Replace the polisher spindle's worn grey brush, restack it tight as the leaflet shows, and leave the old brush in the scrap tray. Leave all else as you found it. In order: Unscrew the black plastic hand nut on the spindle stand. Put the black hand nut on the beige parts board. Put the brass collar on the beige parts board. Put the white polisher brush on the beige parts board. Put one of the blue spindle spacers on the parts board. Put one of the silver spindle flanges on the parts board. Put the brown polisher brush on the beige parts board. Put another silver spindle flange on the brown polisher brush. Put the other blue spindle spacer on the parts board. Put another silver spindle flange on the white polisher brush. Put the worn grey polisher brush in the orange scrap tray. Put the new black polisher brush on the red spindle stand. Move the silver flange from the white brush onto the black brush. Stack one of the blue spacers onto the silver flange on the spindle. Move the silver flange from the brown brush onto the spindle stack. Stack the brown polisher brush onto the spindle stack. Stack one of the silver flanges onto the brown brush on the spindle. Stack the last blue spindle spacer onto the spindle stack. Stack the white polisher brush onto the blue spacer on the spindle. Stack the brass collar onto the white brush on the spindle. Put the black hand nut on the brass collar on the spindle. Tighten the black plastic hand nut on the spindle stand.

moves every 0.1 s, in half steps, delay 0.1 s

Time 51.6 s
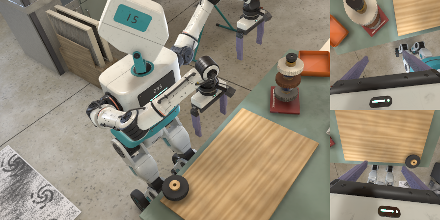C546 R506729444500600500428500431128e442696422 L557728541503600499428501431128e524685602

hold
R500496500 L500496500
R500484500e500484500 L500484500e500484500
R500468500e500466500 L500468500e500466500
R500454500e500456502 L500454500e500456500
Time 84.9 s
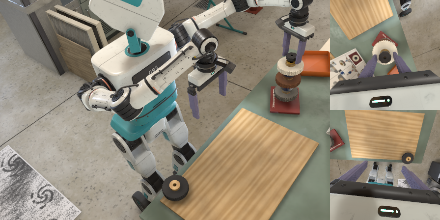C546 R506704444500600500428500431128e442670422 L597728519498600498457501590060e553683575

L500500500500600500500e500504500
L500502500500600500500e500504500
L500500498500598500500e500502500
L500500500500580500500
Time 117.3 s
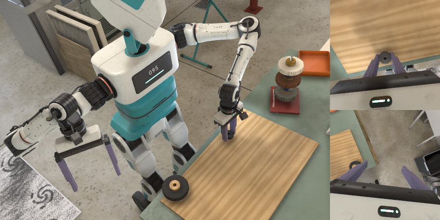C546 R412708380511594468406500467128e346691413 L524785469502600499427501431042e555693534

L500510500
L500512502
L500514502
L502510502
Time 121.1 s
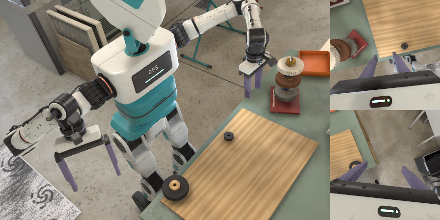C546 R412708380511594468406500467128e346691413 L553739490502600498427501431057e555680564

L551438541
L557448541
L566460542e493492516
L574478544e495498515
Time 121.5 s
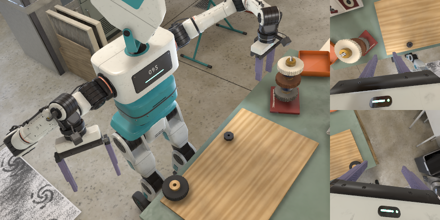C546 R412709380511594468406500467128e346691413 L563726497502600498427500431057e553679569

L579492549e499506516
L582498553e501508514
L580498551e500506508
L571498549
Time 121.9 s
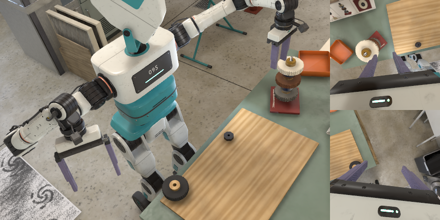C546 R412708380511594468406500467128e346691413 L582722509502600498427500431057e553679573

L560500543
L541514531
L524526518
L512524508
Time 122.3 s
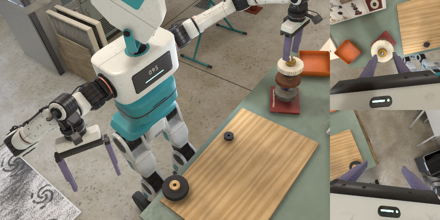C546 R412708380511594468406500467128e346691413 L595723518502600499427500431057e553681574

L504518501
L502510500
hold
hold
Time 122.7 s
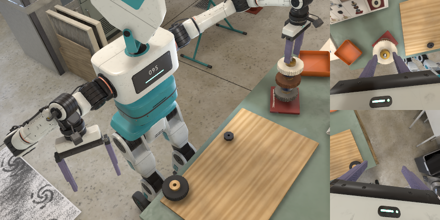C546 R412708380511594468406500467128e346691413 L597727519502600499427501431057e553683575

L500502500
L500508500
L500514500
L500518500
L500516502
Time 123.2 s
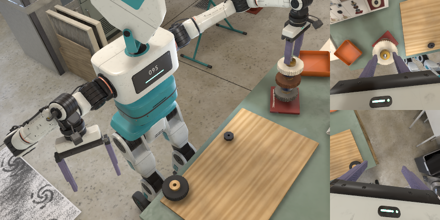C546 R412708380511594468406500467128e346691413 L597729519503600499427501431057e553684575

L500512502
hold
L500502500
hold
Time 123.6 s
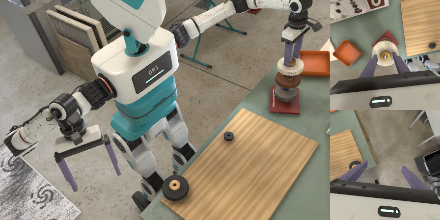C546 R412708380511594468406500467128e346691413 L597731519503600499427501431057e553685576

hold
L500500500500500500495
hold
L500500500500500500495
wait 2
L500500500500500500495
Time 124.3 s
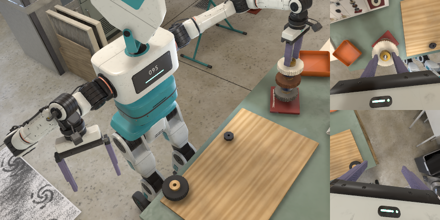C546 R412708380511594468406500467128e346691413 L597731519503600499427501431052e553685576

hold
L500500500500500500495
hold
L500500500500500500495
hold
L500500500500500500495
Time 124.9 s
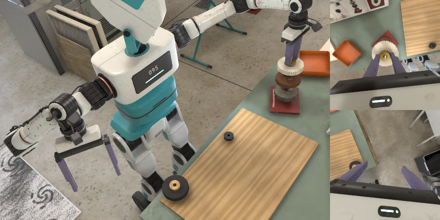C546 R412708380511594468406500467128e346691413 L597731519503600499427501431042e553685576

hold
L500500500500500500495
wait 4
L500500500500500500515
hold
L500498500500500500509
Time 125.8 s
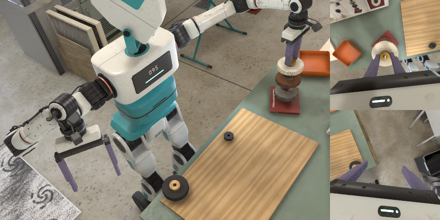C546 R412708380511594468406500467128e346691413 L597731519503600499427501431040e553685576

hold
L500496500
hold
L500498500
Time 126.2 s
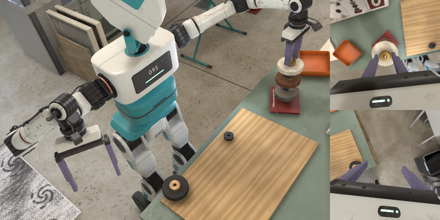C546 R412708380511594468406500467128e346691413 L597731519503600499427501431049e553685576

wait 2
L500500500500500500495
hold
L500500500500500500495
hold
L500500500500500500495
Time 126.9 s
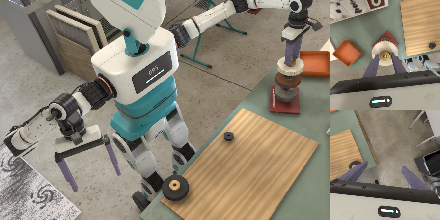C546 R412708380511594468406500467128e346691413 L597731519503600499427501431044e553685576

hold
L500500500500500500495
hold
L500500500500500500495
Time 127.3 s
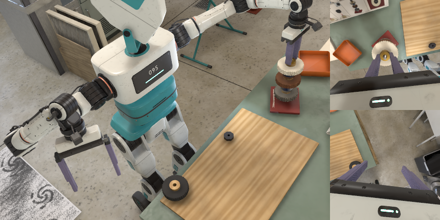C546 R412708380511594468406500467128e346691413 L597731519503600499427501431035e553685576

hold
L500500500500500500495
L500500500500500500504
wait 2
L502496500
L502488500
L500478502
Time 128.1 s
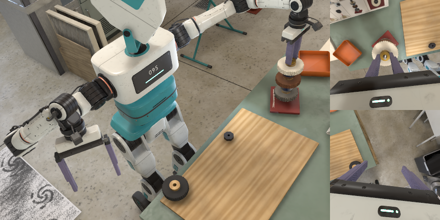C546 R412708380511594468406500467128e346691413 L597730519502600499427501431035e553684576

L500468502
L500468500
L498470498e496480491
L497474495
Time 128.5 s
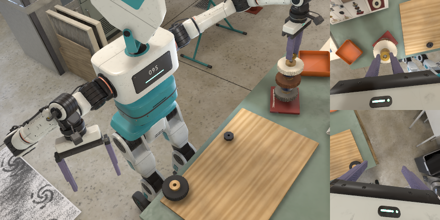C546 R412708380511594468406500467128e346691413 L597724519502600499427501431035e553682574

L489480488
L472486473
L455492458
L440496447
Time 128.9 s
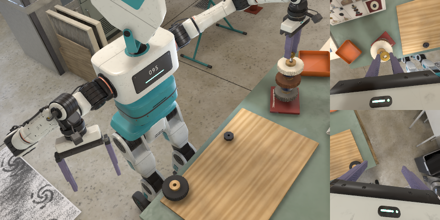C546 R412708380511594468406500467128e346691413 L593720515503600499427501431035e553679572

L432502438
L438510437e502488477
L445520438e501490475
L448538443e503502477
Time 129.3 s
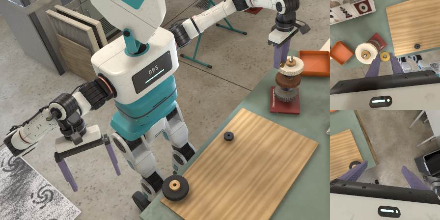C546 R412708380511594468406500467128e346691413 L579721502503600499427502431035e553678568

L447554448e506510480
L447560451e506512480
L450558453e505510476
L449558451e506510470
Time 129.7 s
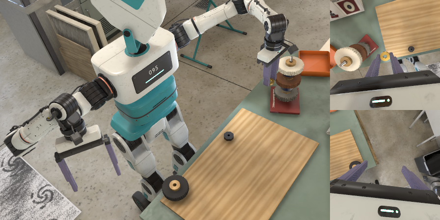C546 R412709380511594468406500467128e346691413 L567733491503600499427502431035e554679563

L449560449e507510464
L451562449e504512460
L451562451e504512458
L451560451e503512454
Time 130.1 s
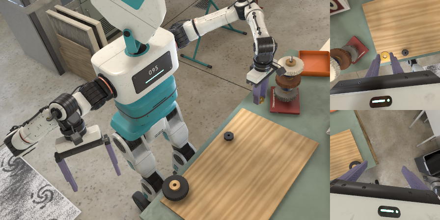C546 R412709380511594468405500467128e346691413 L556747479503600499427502431035e555681555

L451558449
L451560451
L453558450
L453558450
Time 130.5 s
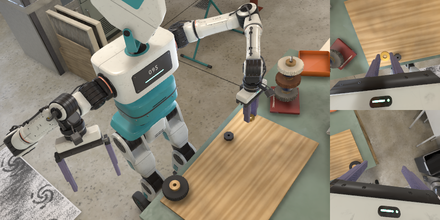C546 R412709380511594468406500467128e346691413 L545760468503600499427502431035e555684544

L454560452
L461560461e490518453
L472560475
L485560489
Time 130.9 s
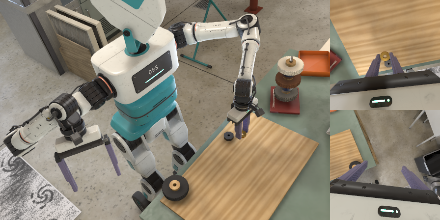C546 R412708379511594468406500467128e346691413 L536773459503600499427502431035e553689531

L495560497
L500550500
L500538500
L500526500
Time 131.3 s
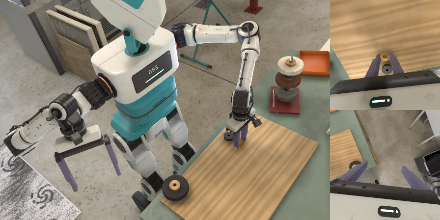C546 R412708380511594468406500467128e346691413 L535785458502600499427501431035e553695528

L502516502
L500508502
L500504500
L500502500
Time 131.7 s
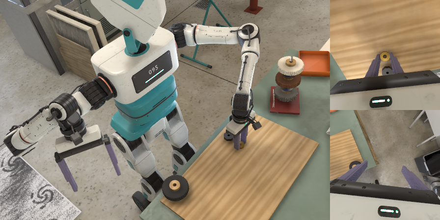C546 R412708380511594468406500467128e346691413 L535789458503600499427501431035e553697528

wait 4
L500500500500500500514
hold
L500500500500500500517
hold
hold
hold
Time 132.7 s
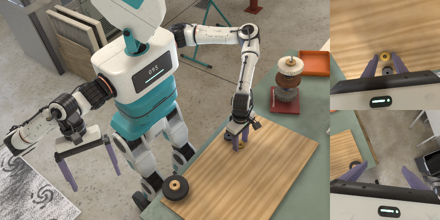C546 R412708380511594468406500467128e346691413 L535789458503600499427501431052e553698528

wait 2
L500490502
L500480502e498484502
L502462500e499474504
L502446502
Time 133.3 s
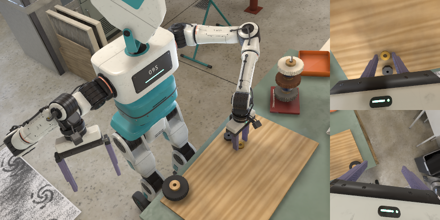C546 R412709380511594468406500467128e346691413 L535786459503600499427501431052e553696528

L508436511
L518436519500500500505
L528434529
L536432538502500500504
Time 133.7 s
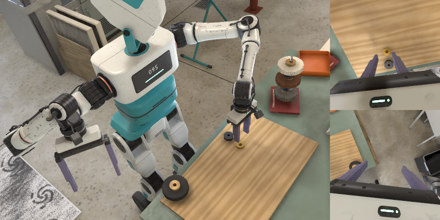C546 R412709380511594468406500467128e346691413 L537773461503600498427501431052e554690532

L540432545e504470552
L542434547e503474555
L546438548e501480555
L548438547
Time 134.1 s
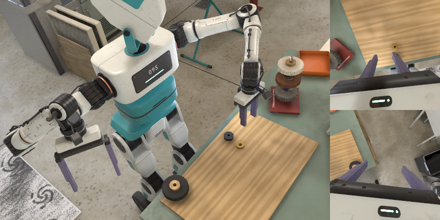C546 R412709380511594468406500467128e346691413 L546758470503600499427501431056e555684544

L550438545
L551438543500500500504
L550436545
L546434548502500500505
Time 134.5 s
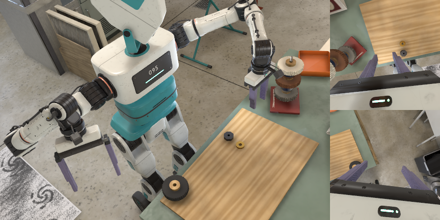C546 R412708380511594468406500467128e346691413 L557745480503600498427501431056e555681555

L544434546e491480528
L546434544
L548436545
L551442549
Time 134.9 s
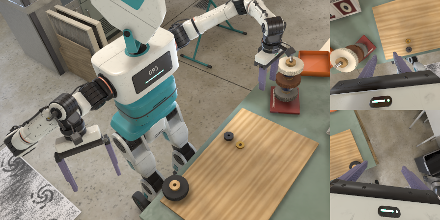C546 R412708380511594468406500467128e346691413 L567730490503600499427501432061e554678562

L556458554
L561474557500500500504
L564488563e497502527
L568496564
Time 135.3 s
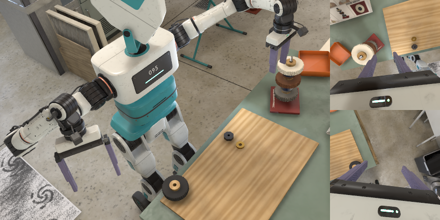C546 R412708380511594468406500467128e346691413 L579720502502600498427500432061e553678567

L568500562
L562504557502498498497
L548514543
L528526529
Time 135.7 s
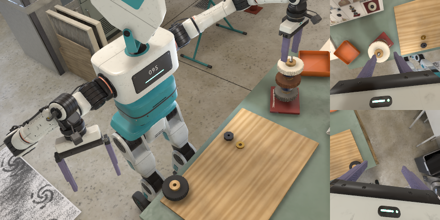C546 R412708380511594468406500467128e346691413 L594720515502600498427500431065e553679572

L513540514
L502550502
L499546496
L497536496e500508508
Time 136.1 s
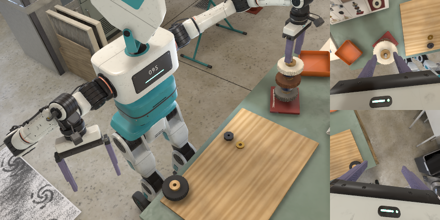C546 R412708380511594468406500467128e346691413 L597728519503600499428501431062e553683575

L498522498
L500510500
hold
L500502500
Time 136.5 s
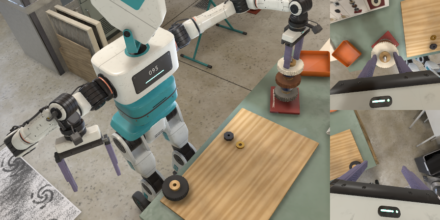C546 R412708380511594468406500467128e346691412 L597733519503600499428501431062e553685576

hold
hold
L500498500500500500492
hold
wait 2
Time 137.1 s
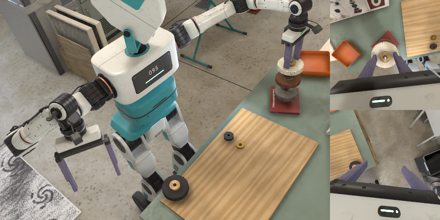C546 R412708380511594468406500467128e346691412 L597733519503600499428501431054e553685576

L500500500500500500492
hold
L500500500500500500492
hold
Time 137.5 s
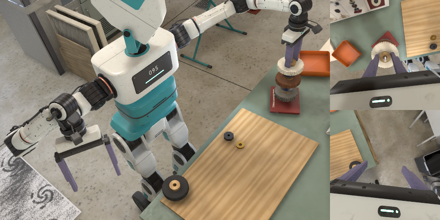C546 R412708380511594468406500467128e346691413 L597733519503600499428501431040e553685576

L500500500500500500492
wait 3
L500498500
L500494498
L500486498
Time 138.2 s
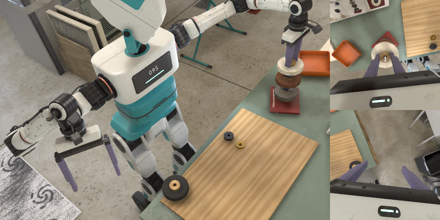C546 R412708380511594468406500467128e346691413 L597733519503600499428501431040e553685576

L498480500
L498472502
L500466502
L500462500
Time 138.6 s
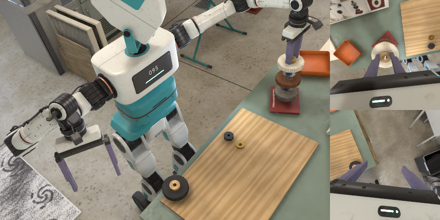C546 R412708380511594468406500467128e346691413 L597728519503600499428501431040e553684575

L500462500
L502464500
L504466499
L502466500
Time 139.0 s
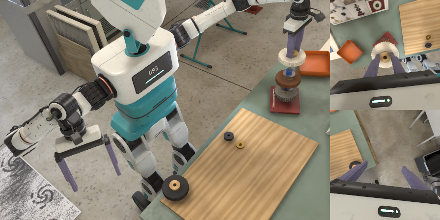C546 R412708380511594468406500467128e346691412 L597720519503600499428501431040e553680573

L500468500
L498470500e494478491
L496474499e493476493
L484480491e491478498
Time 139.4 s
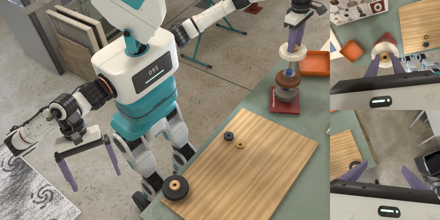C546 R412708380511594468406500467128e346691413 L597713519503600499428501431040e552677570

L467488480e490478502
L447492462e490480502
L432496448e495484497
L425502444e498490492
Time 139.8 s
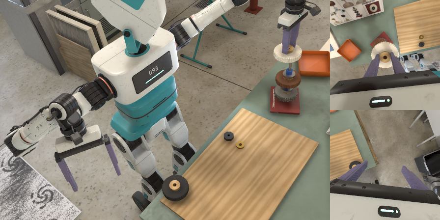C546 R412708380511594468406500467128e346691412 L589711513503600499428502431040e550672570

L425508444e498492490
L435524450
L447542458
L456562466
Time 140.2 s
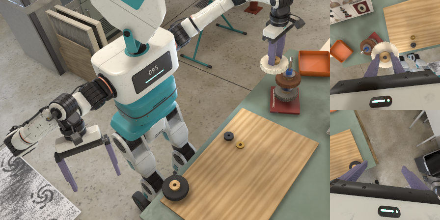C546 R412709380511594468406500467128e346691413 L573715501504600499428502431040e550670568

L462574471
L464576473e508518498
L462576471e507514493
L460580471e512524489
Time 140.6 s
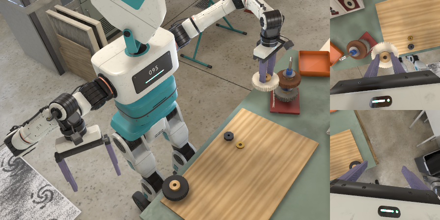C546 R412709380511594468406500467128e346691413 L565731495503600499428502431040e552674568

L462584473
L460584473
L458580474
L466576474
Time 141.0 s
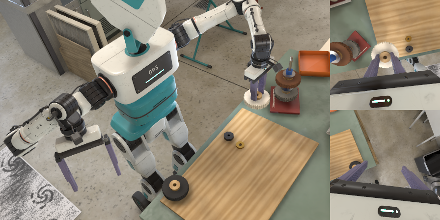C546 R412708380511594468406500467128e346691413 L556750488503600499428502431040e554680564

L476574480e507518476
L487572488e507518482
L495568495e506520489
L500562498
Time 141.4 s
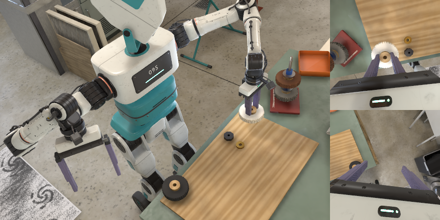C546 R412708380511594468406500467128e346691413 L551766485503600499428502431040e556684559

L502556500
L502542502
L502528502
L500516500
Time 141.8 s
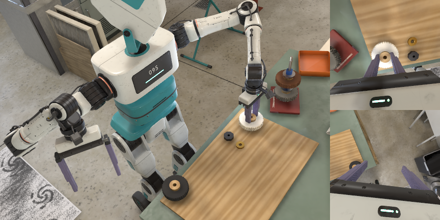C546 R412708380511594468406500467128e346691413 L551777485503600499428501431040e557689557

L500510498
L498506498
L498504500
hold
